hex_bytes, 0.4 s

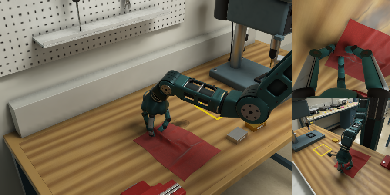R 23 741 932, -2 100 1, 68 2 -73, 31, tips 0 -29 157, 18 11 153, -19 11 153. Camera 760, -1 54 84, 100 1 0

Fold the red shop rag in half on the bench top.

7FF800800800800800E48800985752800800800800800800
